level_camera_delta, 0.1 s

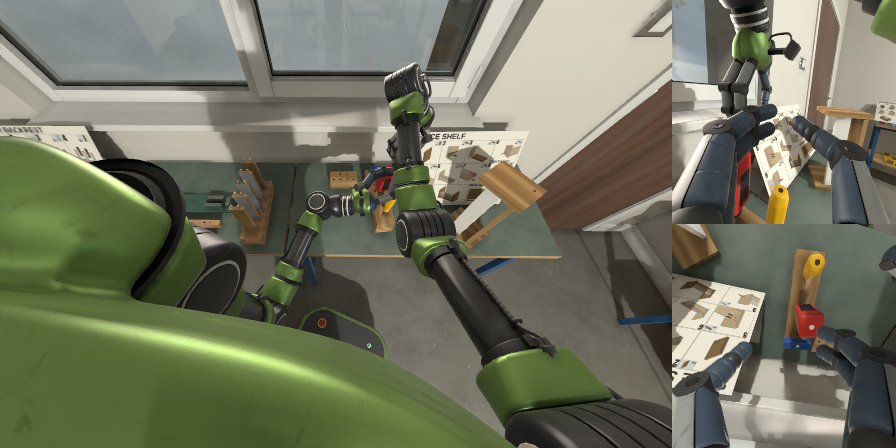R 227 534 550, 0 100 -1, -95 0 -31, 71, tips 0 -45 145, 12 43 146, -12 44 146. L 168 521 435, 79 -24 56, 58 0 -81, 16, tips 0 17 145, 12 -16 147, -12 -17 147. Base. Camera 831, 0 88 47, 100 0 0

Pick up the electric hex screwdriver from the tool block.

R498500501500500500501t500499500i500500500m500500500 L497500501500500500501t500501501i500500500m500500500 B497534500
